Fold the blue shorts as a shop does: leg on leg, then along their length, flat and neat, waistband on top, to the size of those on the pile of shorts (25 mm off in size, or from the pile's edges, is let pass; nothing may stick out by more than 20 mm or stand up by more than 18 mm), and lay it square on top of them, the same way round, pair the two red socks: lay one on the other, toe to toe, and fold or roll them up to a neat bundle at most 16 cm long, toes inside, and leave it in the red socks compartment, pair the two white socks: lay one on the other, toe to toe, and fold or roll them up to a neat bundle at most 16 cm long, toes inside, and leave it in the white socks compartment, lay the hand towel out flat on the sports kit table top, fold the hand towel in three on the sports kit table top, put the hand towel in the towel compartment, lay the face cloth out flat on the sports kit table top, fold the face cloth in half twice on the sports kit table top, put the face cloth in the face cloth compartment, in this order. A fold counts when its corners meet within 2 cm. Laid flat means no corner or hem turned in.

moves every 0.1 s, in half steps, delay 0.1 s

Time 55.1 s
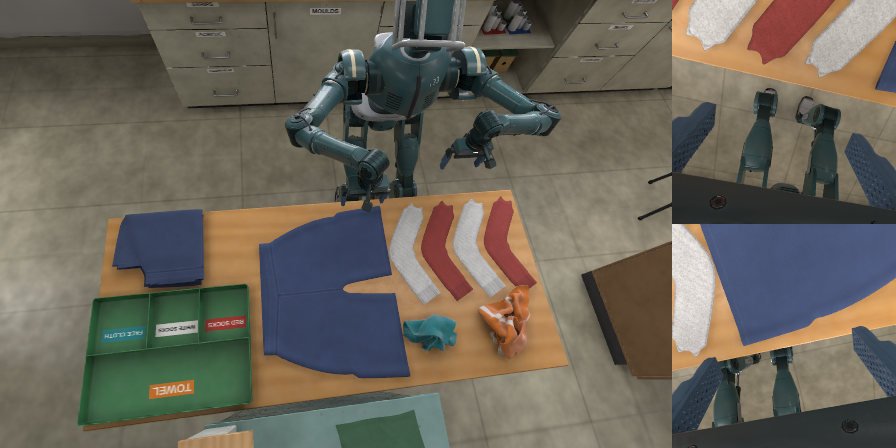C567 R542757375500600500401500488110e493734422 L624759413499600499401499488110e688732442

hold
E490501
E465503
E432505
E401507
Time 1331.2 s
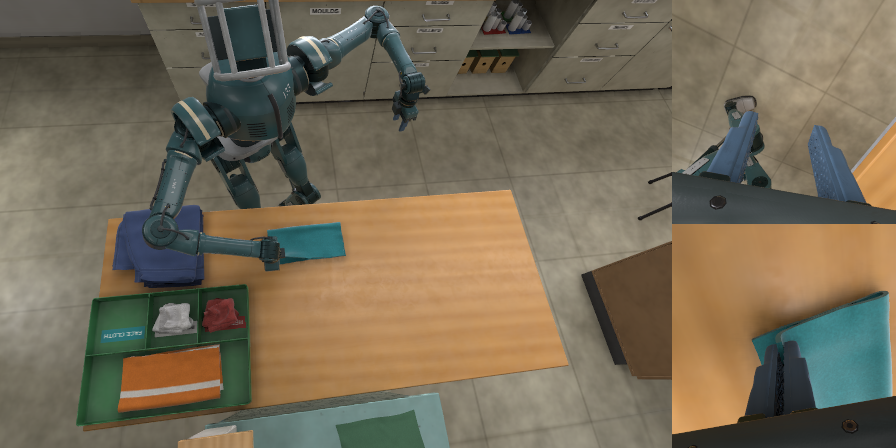C567 R471822348498597522488477597003e402741339 L585789475501600499535499406044e555736545

R503512497
R503514497502500499500
R502514499
R501514498502500501500
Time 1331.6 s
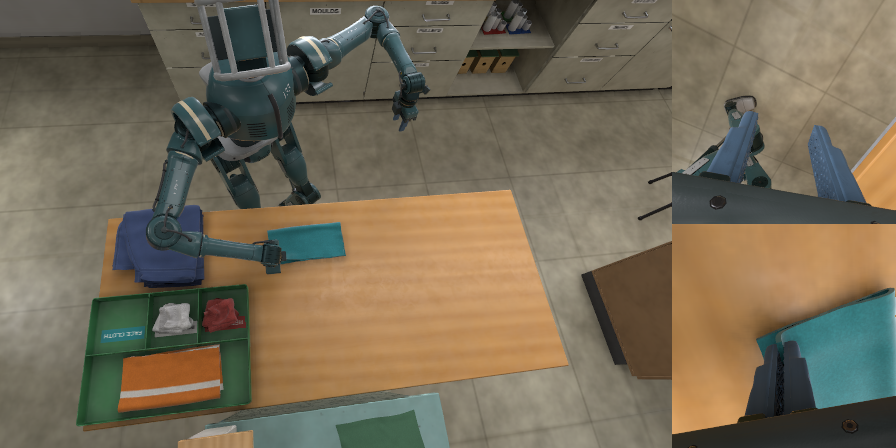C567 R472825347497597525488475596003e403743339 L585789475501600499535499406044e555736545

R501512498
R501510498
R500506500
hold
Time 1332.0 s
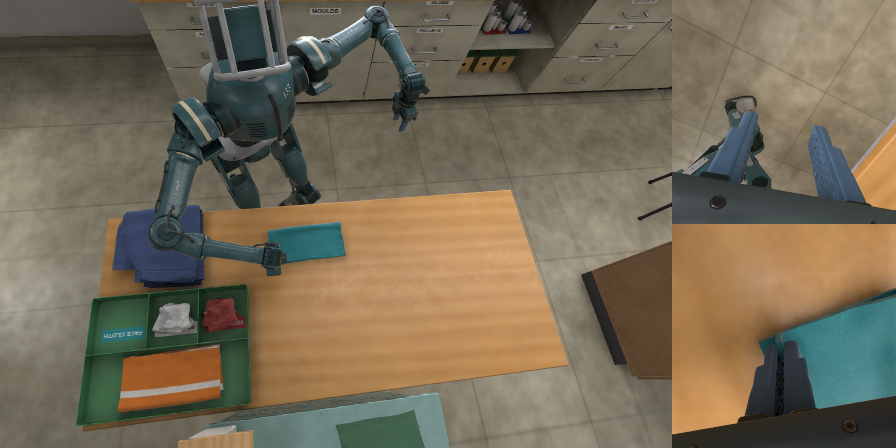C567 R472827347497597526488474596003e404744339 L585789475501600499535499406044e555736545

hold
hold
R501500496
R500500494
hold
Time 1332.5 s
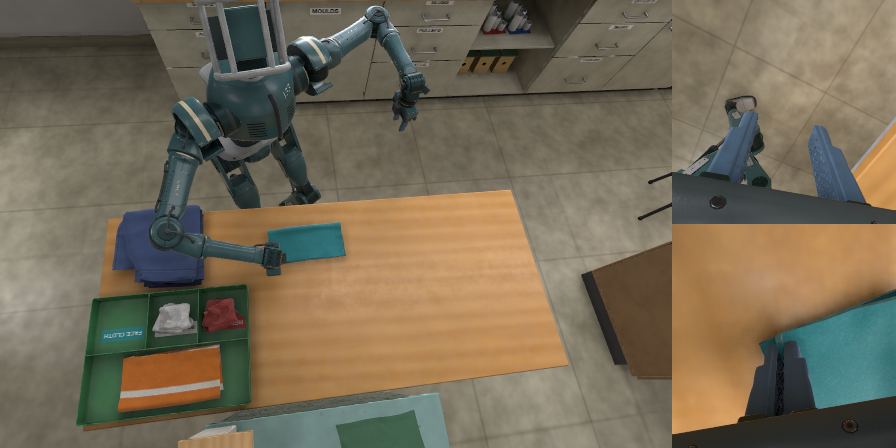C567 R472828347497597526488474596003e404744339 L585789475501600499535499406044e555736545

R501502498
hold
hold
R500500500496500499540
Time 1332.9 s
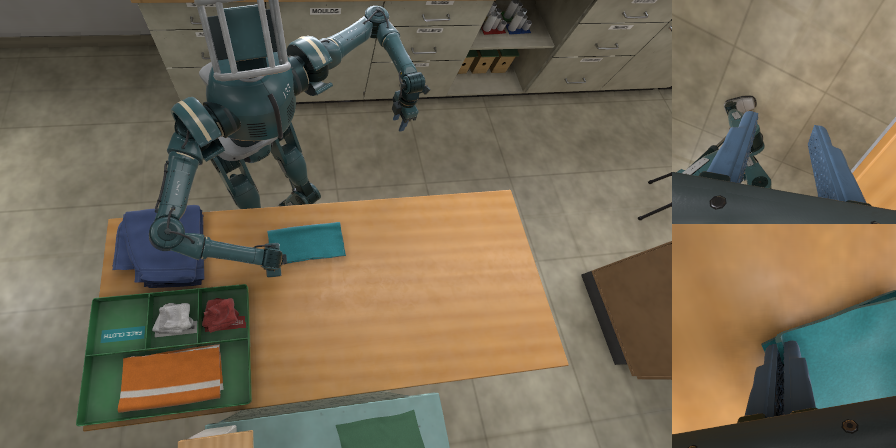C567 R472828346497597526488474596003e404744339 L585789475501600499535499406044e555736545

R500500500490500497540
R500498500488500497536
R500498500490500497500
R498498499490500499500
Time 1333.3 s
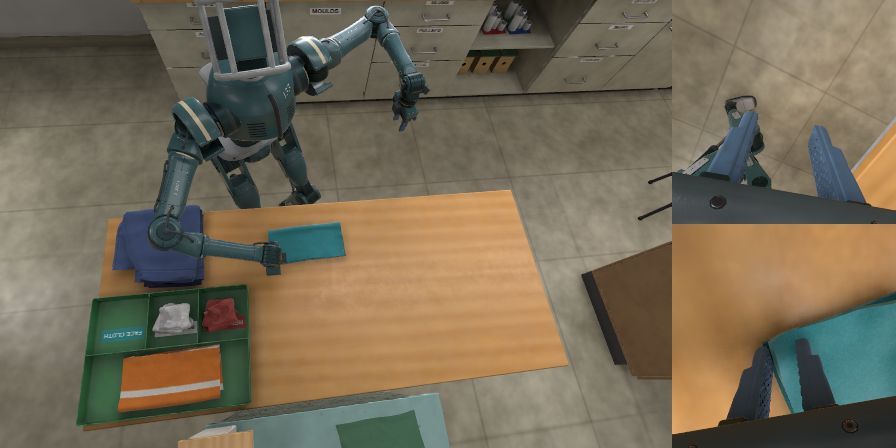C567 R472828346499598520488480597026e403744339 L585789475501600499535499406044e555736545

R498500499490500499500
hold
R500500500498500499500
hold
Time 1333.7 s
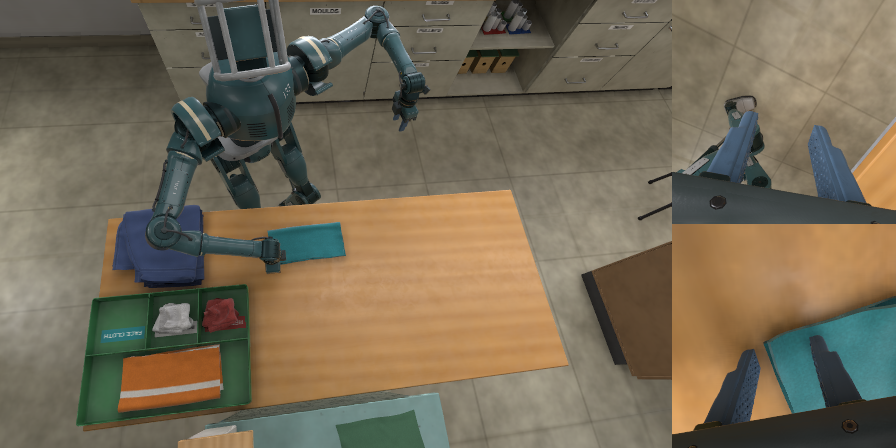C567 R472828346499599514488486598044e402743339 L585789475501600499535499406044e555736545

hold
R501492498496502501500
R501484496494506500500e502486499
R502478494492510500500
R502476494490514499500
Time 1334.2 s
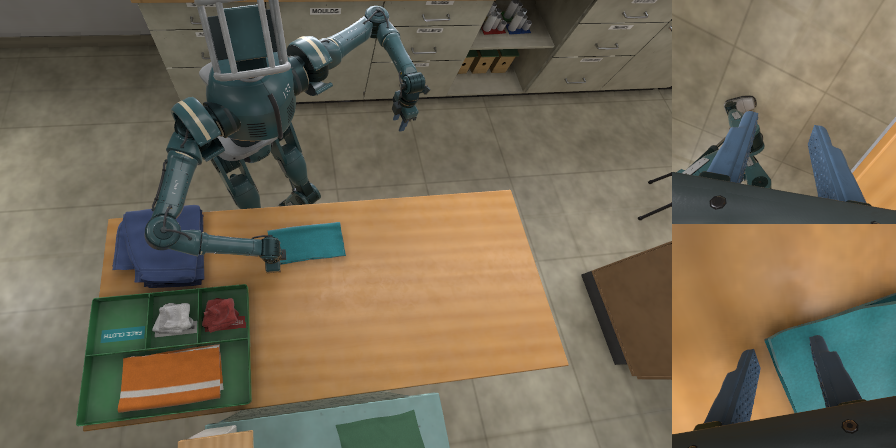C567 R472827346499599512489488599044e402741339 L585789475501600499535499406044e555736545

R503478497491518502500
R502482499493524502500
R502484501496530501500
R502486501496534501500
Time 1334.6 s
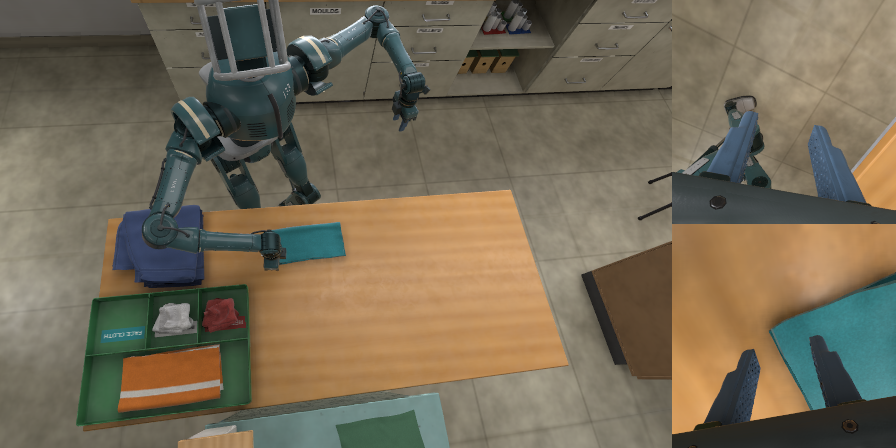C567 R472822345500600506500494600044e402739339 L585789475501600499535499406044e555735545

R502488501496534501500
R501490502496534501500
R501492502496534501500
R503494505496532501500
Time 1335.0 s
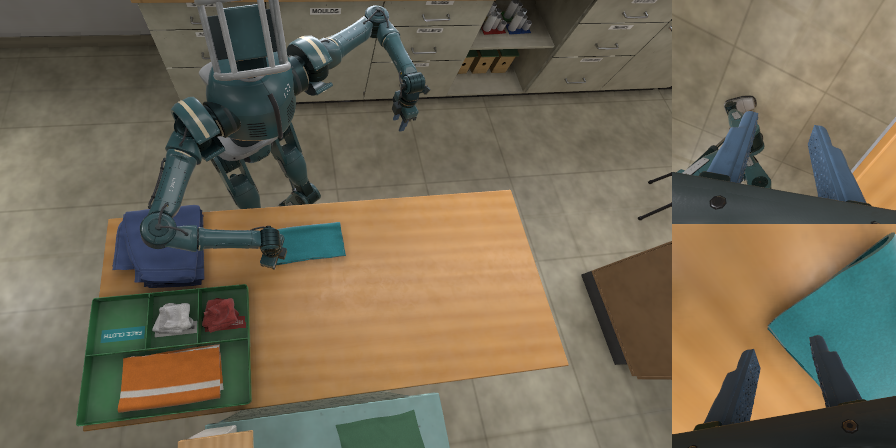C567 R472819345501600502528498596044e401738339 L585789475501600499535499406044e555735545

R505496506496526501500
R503498503498518501500
hold
R500500500
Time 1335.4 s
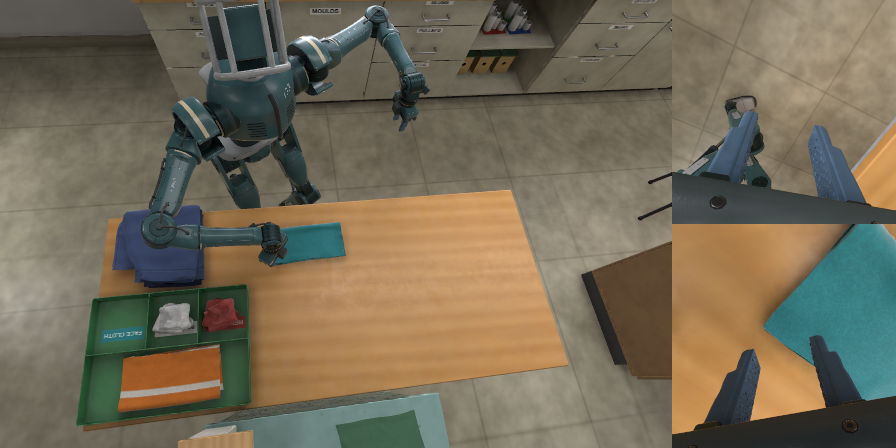C567 R473818346500600499546501589044e402738339 L585789475501600499535499406044e555735545

R500500500500500500500
hold
R502500501500502500487
R513498504500508500500
R527496508498514501500e535494496
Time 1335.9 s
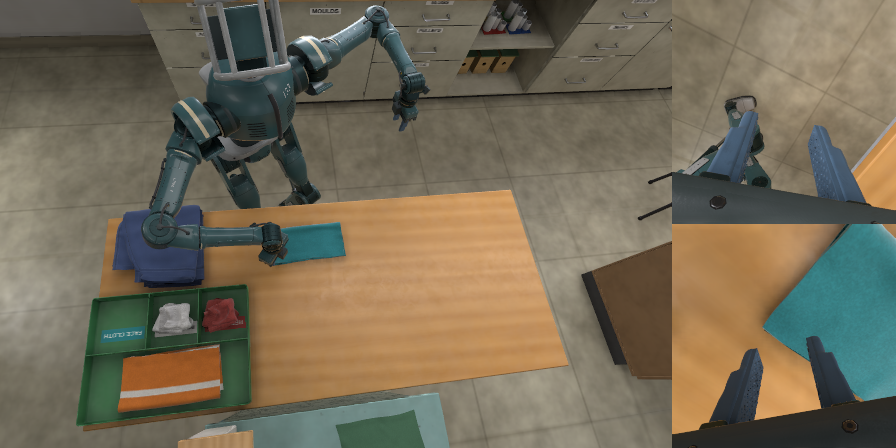C567 R473818346500600499547501588038e402738339 L585789475501600499535499406044e555735545

R538492511497522503500
R545488511497528503500
R547488512498530501500
R547490512498528501500
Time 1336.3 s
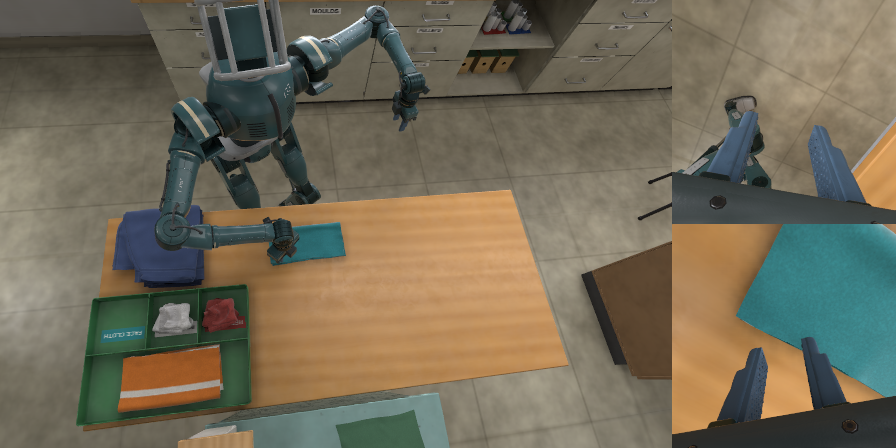C567 R482816348498600497562503578031e411738338 L585789475501600499535499406044e555736545

R547494512498528501500
R548496514497530503500
R547498516497530503500
R547498516498528501500
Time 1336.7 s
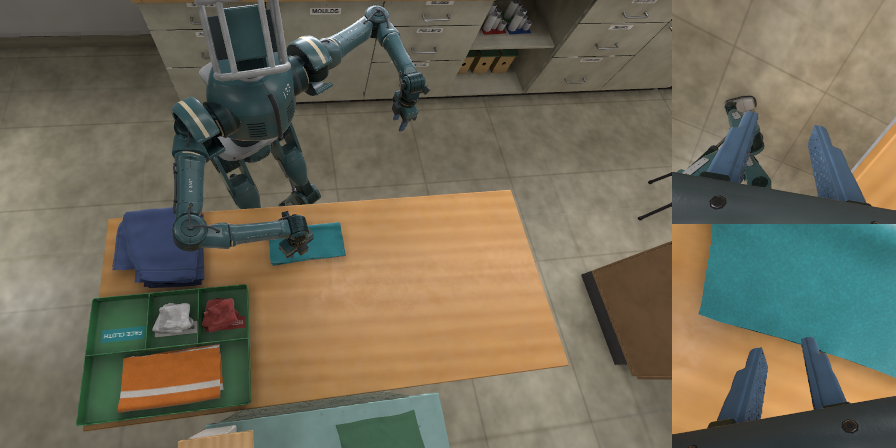C567 R491814350495600496577506563031e422738338 L585789475501600499535499406044e555736545

R547500516497526503500
R549502517497524503500
R551504519498520506500
R551502517498518506500
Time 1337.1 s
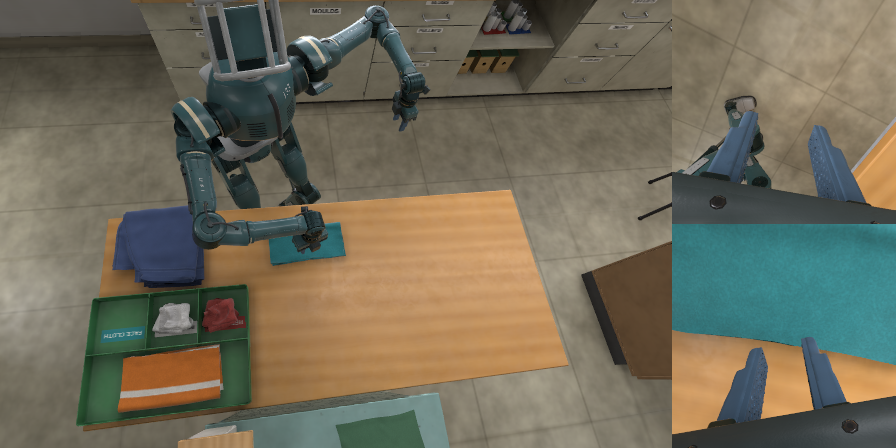C567 R501815354492600495588509547031e434739340 L585789475501600499535499406044e555736545

R552502515498518506500
R552504515497520503500
R549504517497520503500
R547502516498518506500
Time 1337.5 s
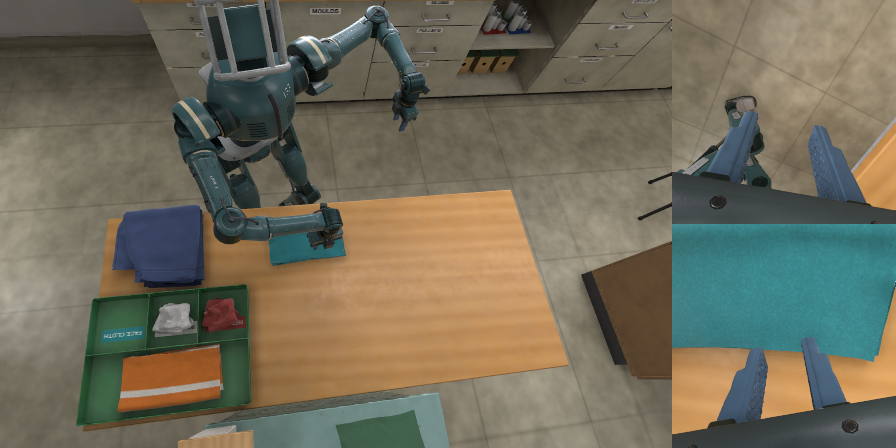C567 R511815357488599496592513536031e447741345 L585789475501600499535499406044e555736545

R547502516498518506500
R545506515496518505500
R544506515497518503500
R544508515499518504500
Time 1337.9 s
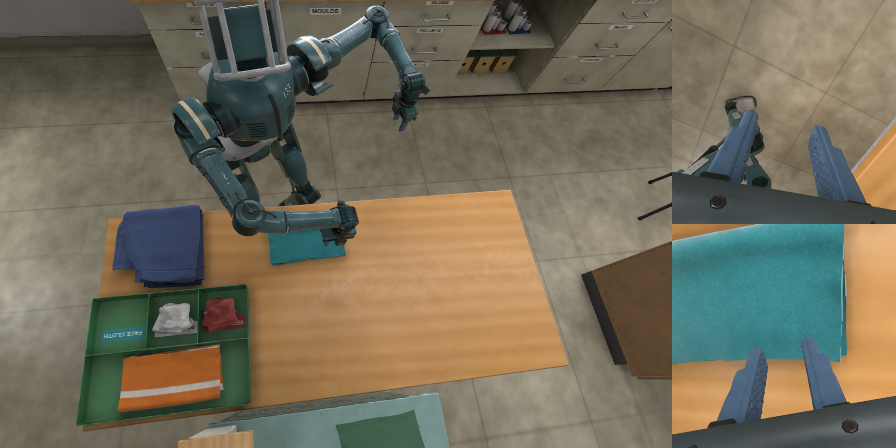C567 R522816361482598496596518521031e458743352 L585789475501600499535499406044e555736545

R544514515499512504500
R541522516499508504500
R530528513
R517530507500504500500
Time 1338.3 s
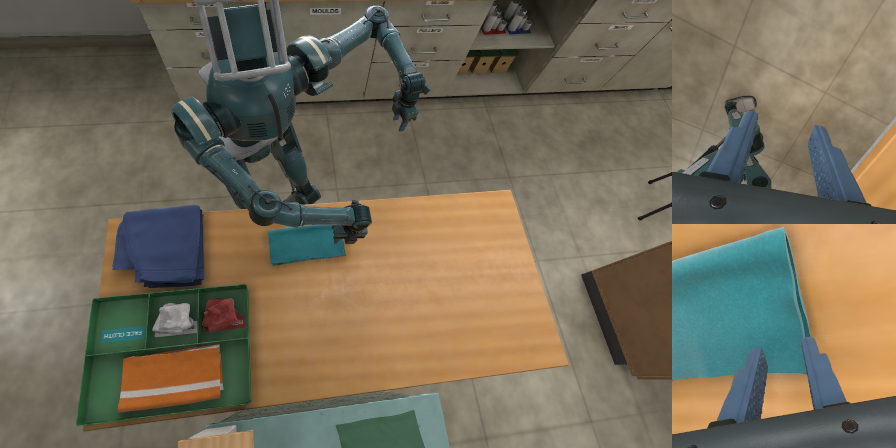C567 R531820364479598497597521513031e469746362 L585789475501600499535499406044e555736545

R506528502
R502522501498500499500
R500514500
hold
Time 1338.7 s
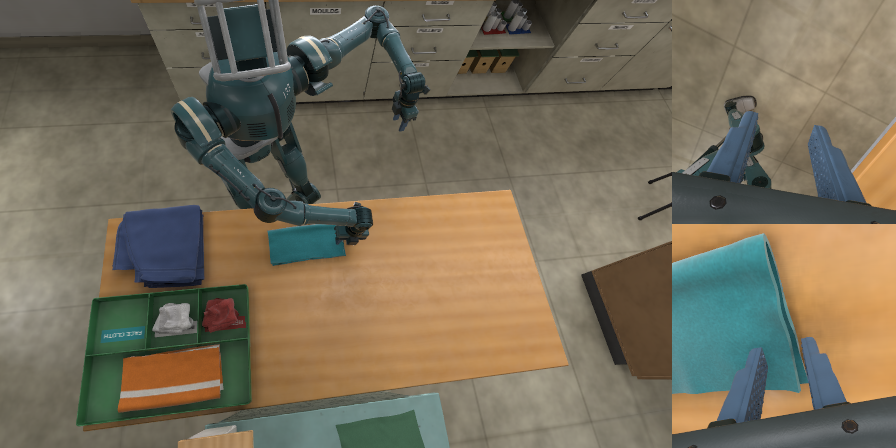C567 R532825365479598497597521512031e472750366 L585789475501600499535499406044e555736545

hold
R500500500
R500502500
R498506499
R498510499
R498512499
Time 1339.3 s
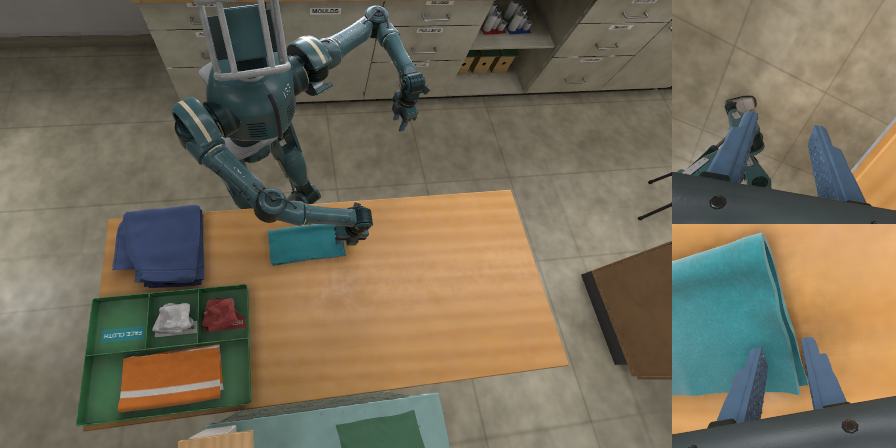C567 R532826364479598497597521512031e472750366 L585789475501600499535499406044e555736545

R498512499
R498512499
R498512499
hold
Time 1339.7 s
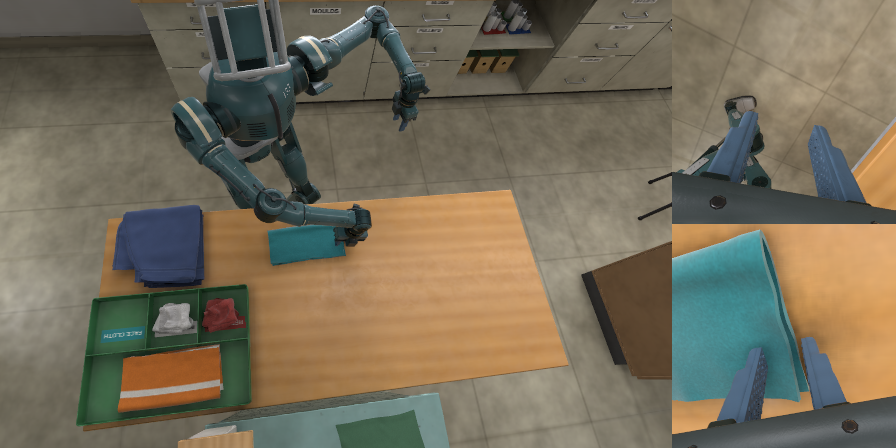C567 R532828364479598497597521512031e472752366 L585789475501600499535499406044e555736545

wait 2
R500502500
R498504499
R498506499
hold
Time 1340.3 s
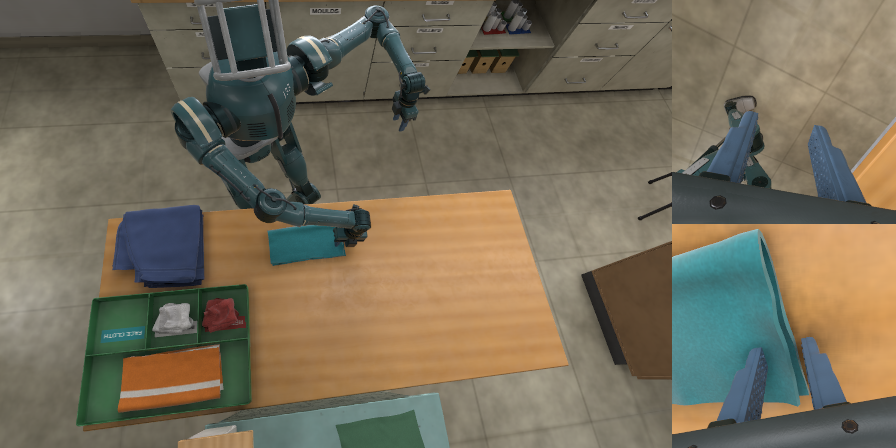C567 R531829364479598497597521512030e472752366 L585789475501600499535499406044e555736545

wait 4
R498506499500500500487
hold
hold
hold
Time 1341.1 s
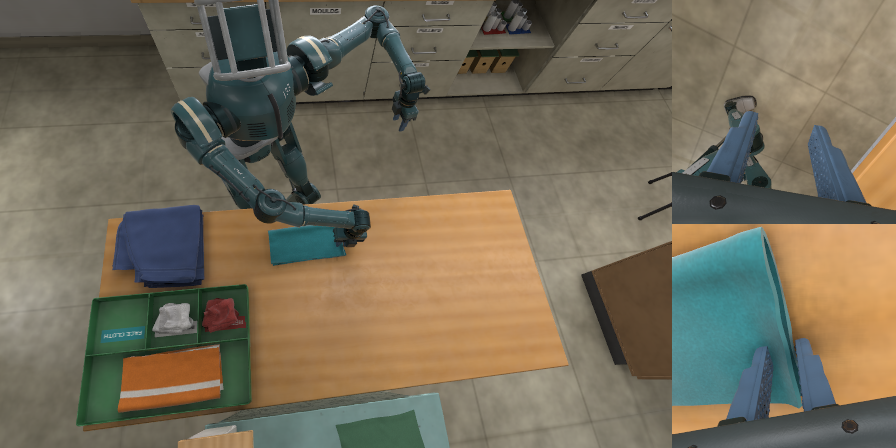C567 R531830364480598497597521512019e471752366 L585789475501600499535499406044e555736545

R498504499500500500497
hold
hold
R500500500
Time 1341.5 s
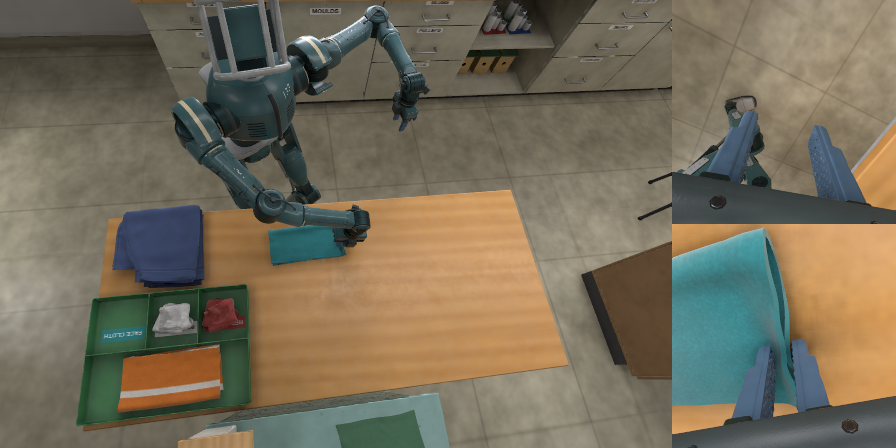C567 R531830364480598497597521512016e471752366 L585789475501600499535499406044e555736545

hold
hold
R500502500500500500504
hold
R500502500500500500492
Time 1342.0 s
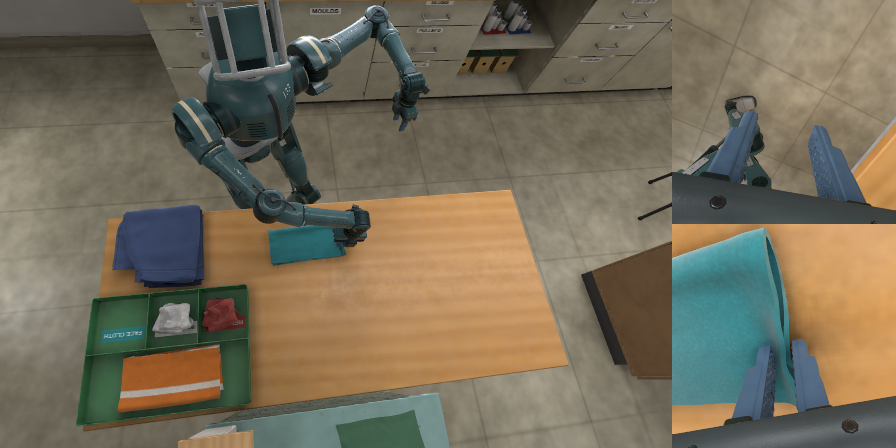C567 R531829364479598497597521512016e471752366 L585789475501600499535499406044e555736545

R500502500500500500490
R501500498501500498492
R502500499501500498495
R502500501501500498495
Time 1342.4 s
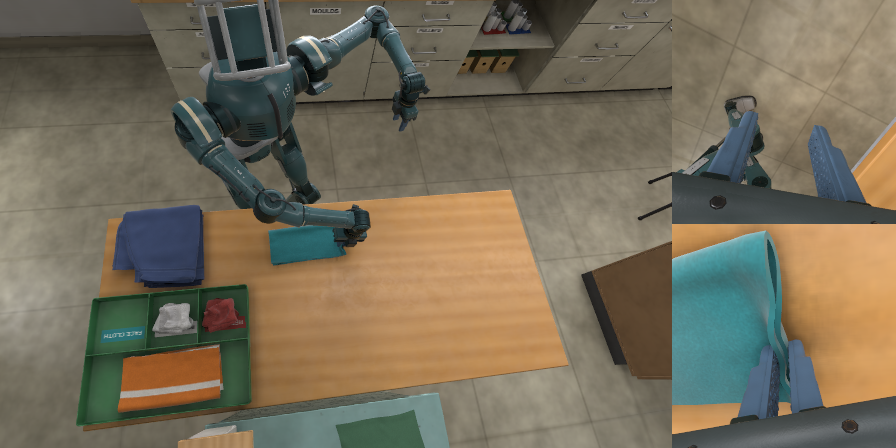C567 R531829364480598497597521512010e471752366 L585789475501600499535499406044e555736545

hold
R499502502501500498500
hold
hold
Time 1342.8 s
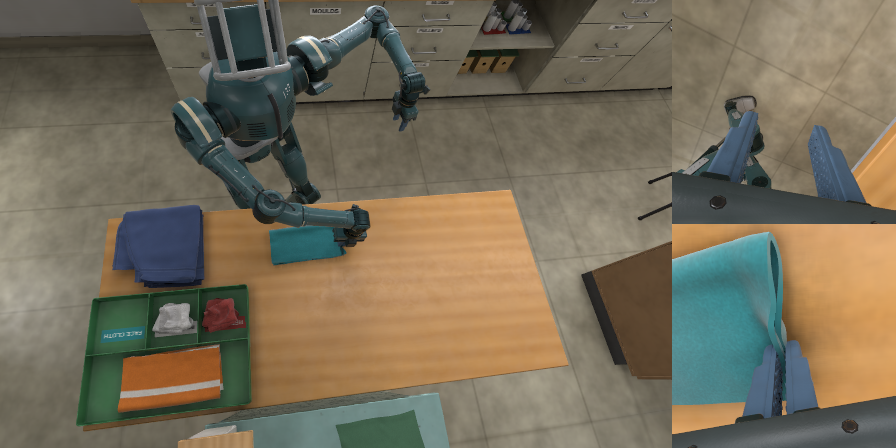C567 R531829364481598497597520512005e471752365 L585789475501600499535499406044e555736545

hold
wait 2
R498494501
R494484500502500499500
R492474498503500497500
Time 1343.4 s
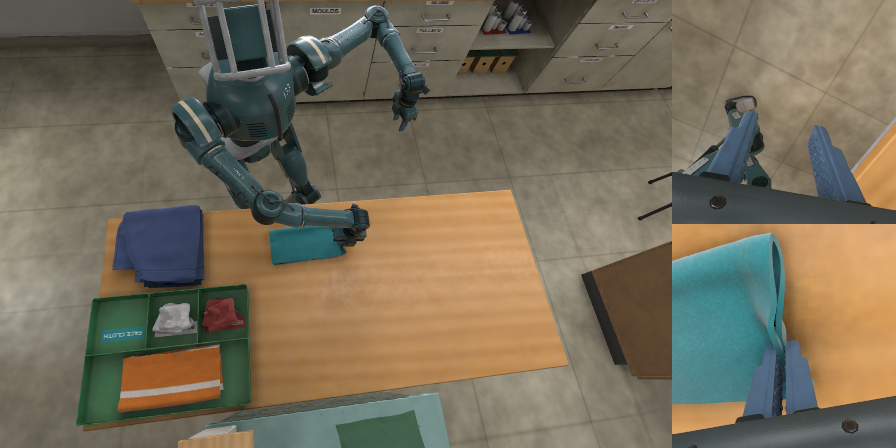C567 R531828364481598497597519512005e470752364 L585789475501600499535499406044e555736545

R491468495501500496490
R487464496501500496500
R484466497501500496500
R483468495502500494500
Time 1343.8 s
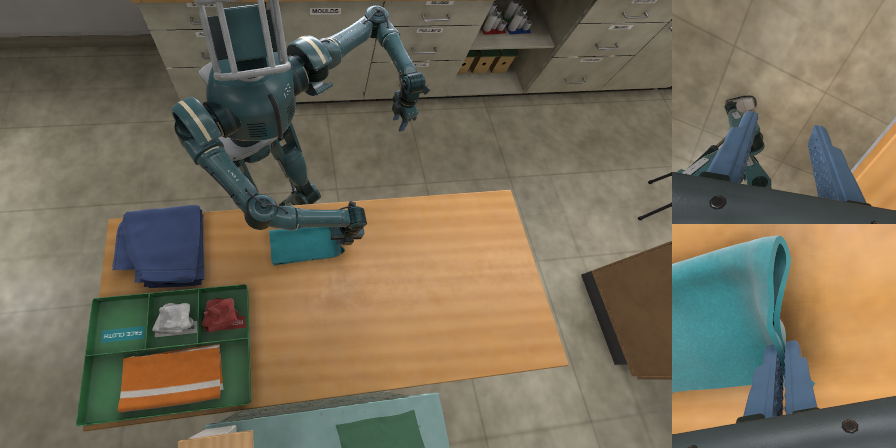C567 R528821364484599498598516512005e466748359 L585789475501600499535499406044e555736545

R479468494
R476470495501500496500
R475472499502500494500
R473472498502500494500
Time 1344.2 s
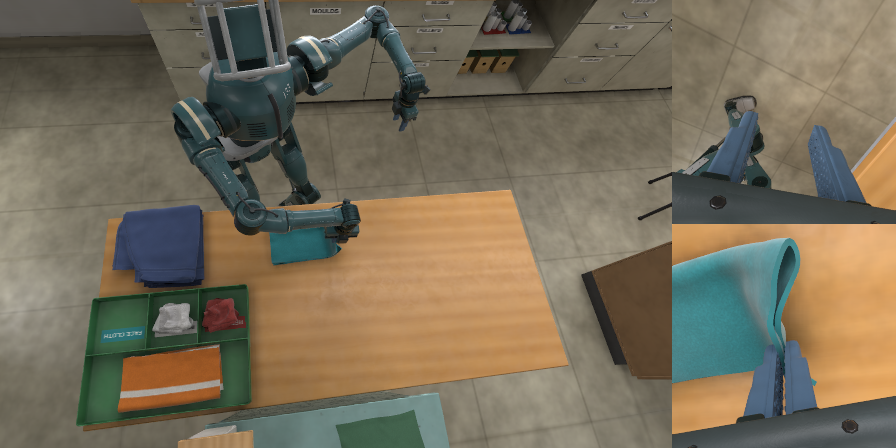C567 R524815363488599499598512512005e459744353 L585789475501600499535499406044e555736545

R473472498500500494500
R473474498500500494500
R472476496502500492500
R471476492502500492500
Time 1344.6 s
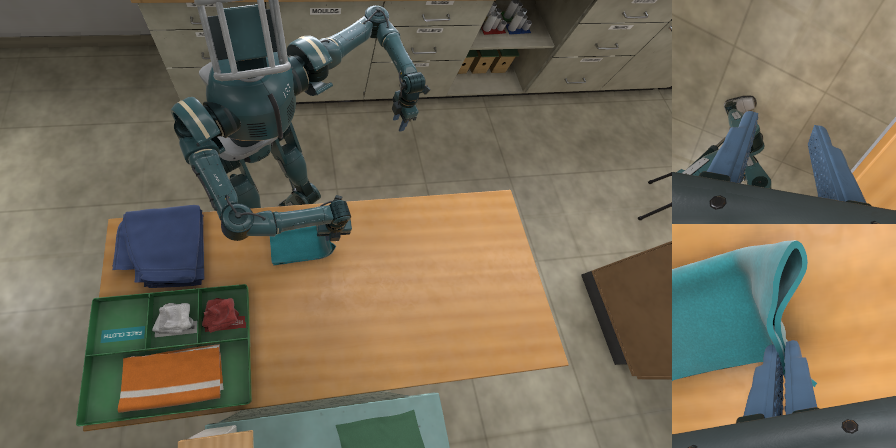C567 R518809362493600499599507512004e452740347 L585789475501600499535499406044e555736545

R471480492502500492500
R470484495502500494500
R466486496502500492500
R464492496501500490500
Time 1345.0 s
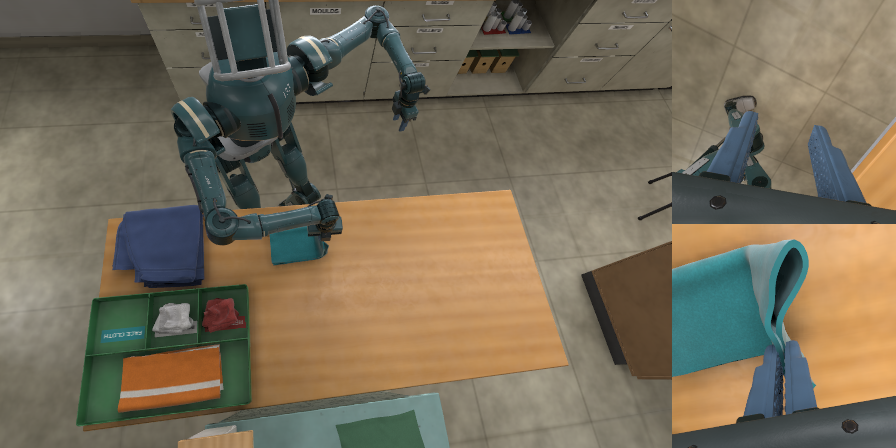C567 R512805361498600500599502512004e442738343 L585789475501600499535499406044e555736545

R464498496501500490500
R464500496501500490500
R464500496503500490500
R462498495503500488500
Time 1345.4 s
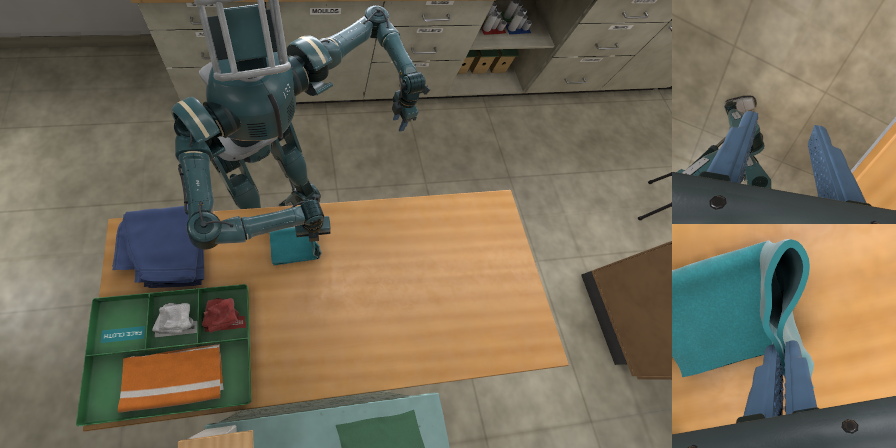C567 R504804360506600501599494512004e431737340 L585789475501600499535499406044e555736545

R462498495501500488500
R462500493501500490500
R463504491501500490500
R465508492503500488500
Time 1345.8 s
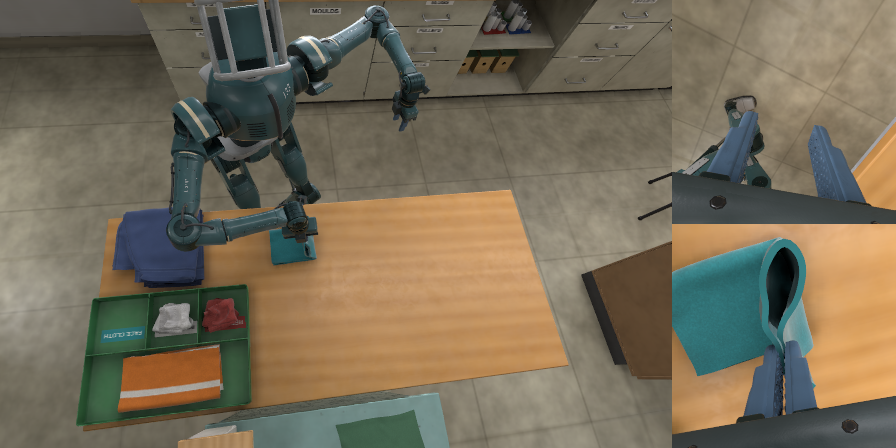C567 R496804359513599502598487512004e419738338 L585789475501600499535499406044e555736545

R464510494501500488500
R466516494501500488500
R466522494501500490500
R468526495501500490500
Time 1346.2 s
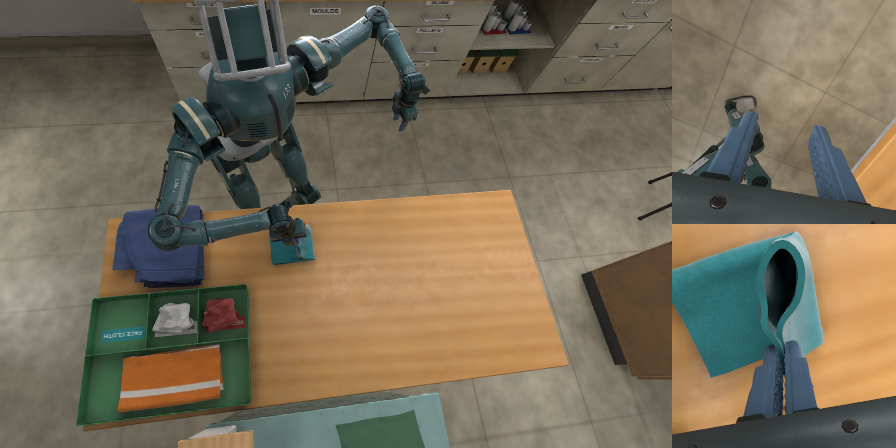C567 R488807357522598503597478512004e406740338 L585789475501600499535499406044e555736545

R470524495501500488500
R472524496501500488500
R474524496501500488500
R476526497501500490500
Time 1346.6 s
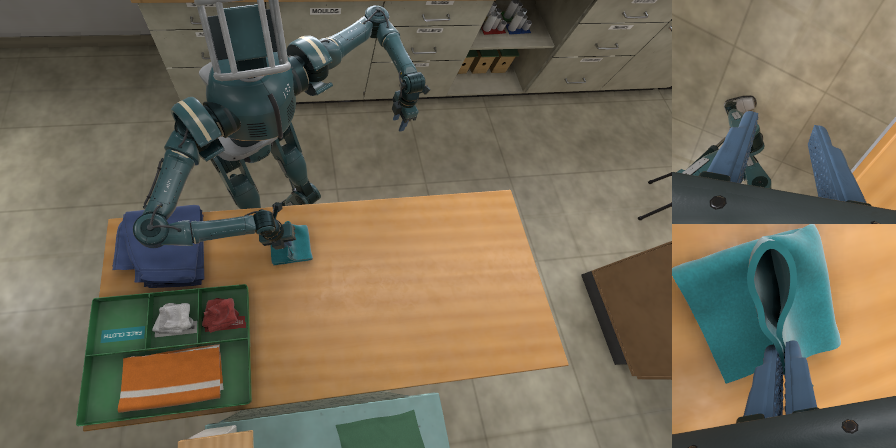C567 R482812356529596504595470512004e396742340 L585789475501600499535499406044e555736545

R476528495501500490500
R478530496503502490500
R480532496503500490500e467504511
R483528495501500490500e476500510
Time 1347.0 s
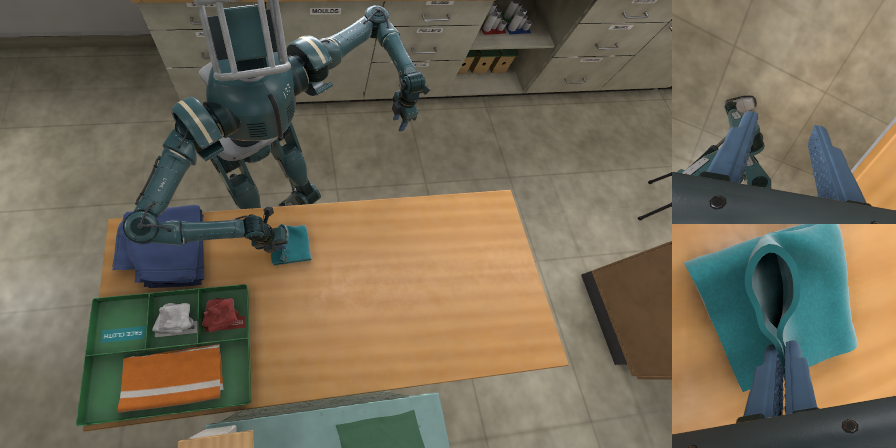C567 R477818356536593505593464511004e387744343 L585789475501600499535499406044e555736545

R485522495500500492500
R488518497500500492500
R492516498
R496510499
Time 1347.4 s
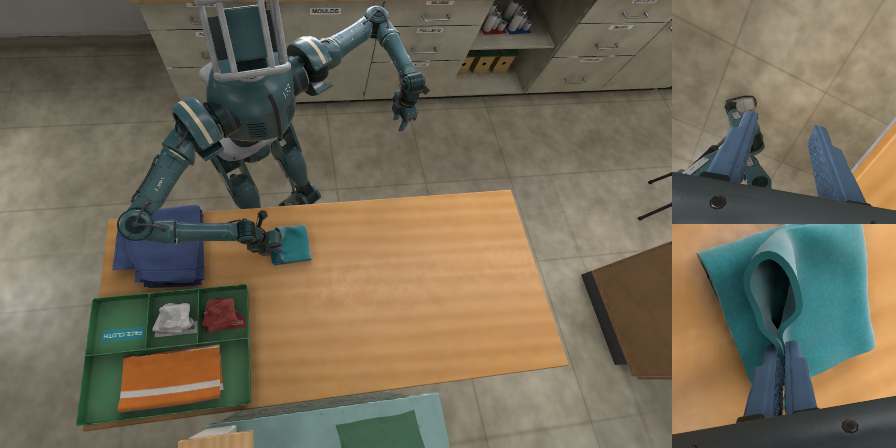C567 R474823355541591505590458511004e383745345 L585789475501600499535499406044e555736545

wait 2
R500500500
R500500500501500498500
R500504500501500496500
R499508502499500496500
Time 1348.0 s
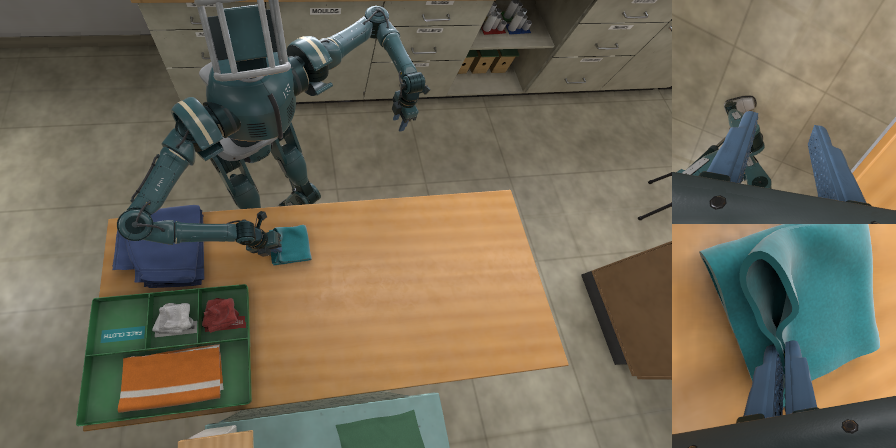C567 R474824355542591505590458511004e382745345 L585789475501600499535499406044e555736545

R498508501500500494500
R498508501500500494500
hold
hold
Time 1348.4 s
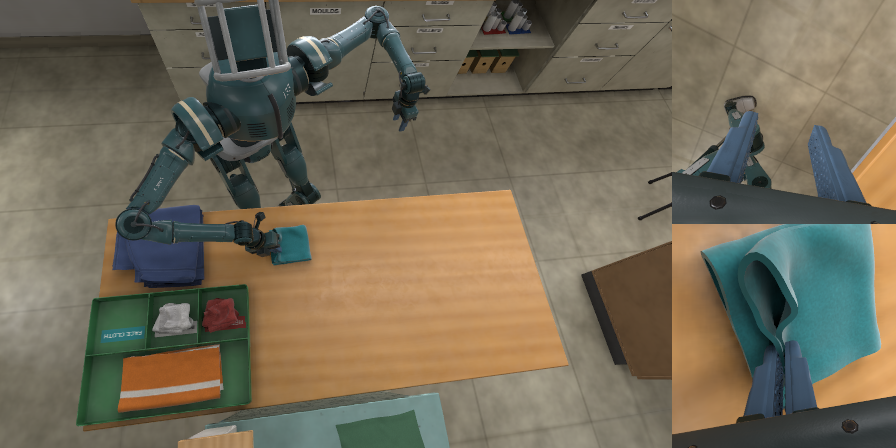C567 R474826355545589505588455511004e381746346 L585789475501600499535499406044e555736545

hold
hold
R498500499501500504540
R496500499499500510540
R494498498498500514540
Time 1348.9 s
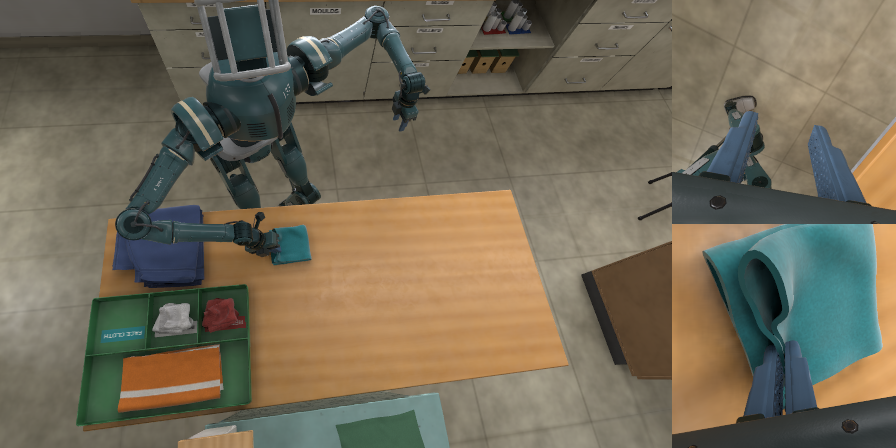C567 R473826355544590505589455511009e381746346 L585789475501600499535499406044e555736545

R492496498497500516533
R492496498499500516500
R492494498499500518500
R492496498497500518500
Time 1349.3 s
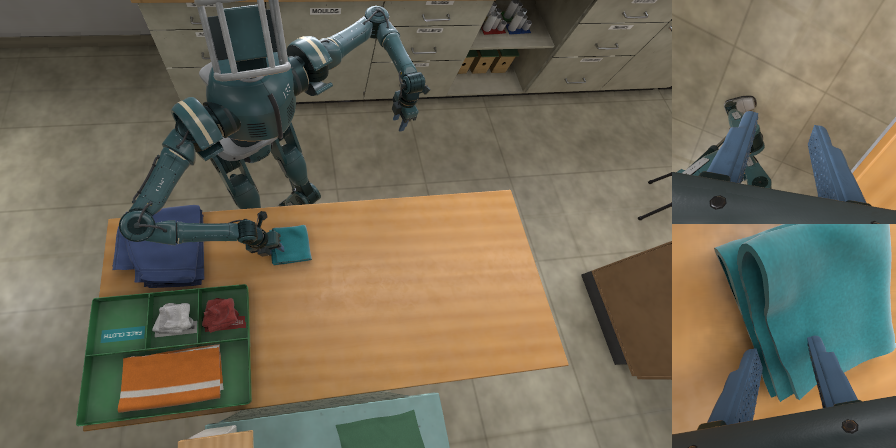C567 R472825355535593504593464511040e384745344 L585789475501600499535499406044e555736545

R494496498497500518500
R496496499498500514500
R498498499499500510500
hold
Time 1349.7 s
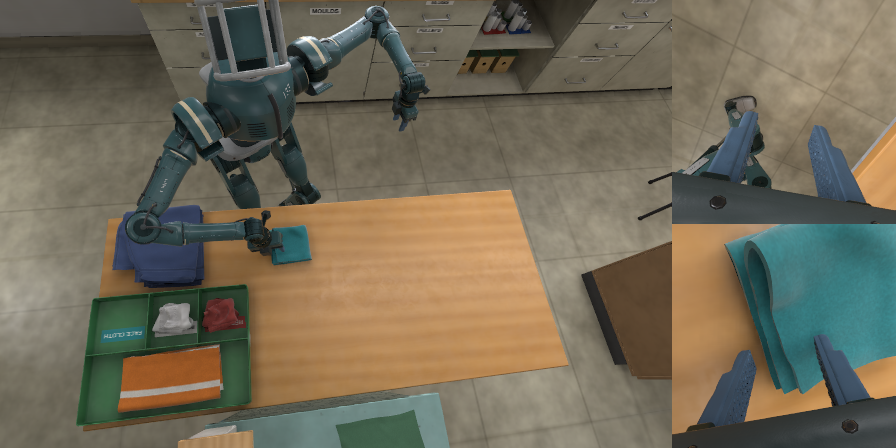C567 R471824354522597502597478512051e389745343 L585789475501600499535499406044e555736545

R500500500
hold
hold
R500490500499500504500
R500482500500500508500
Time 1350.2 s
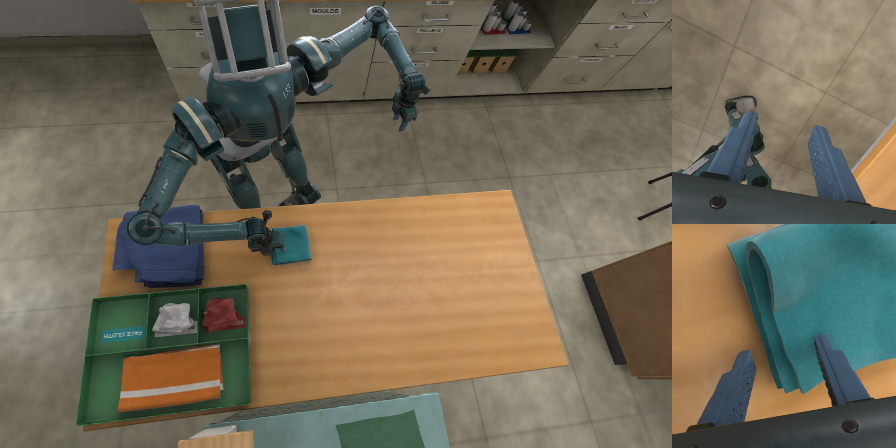C567 R470824354520598502597480512051e390745342 L585789475501600499535499406044e555736545

R505476497499500510500
R506474493499500512500
R507476490499500512500
R510480488499500510500
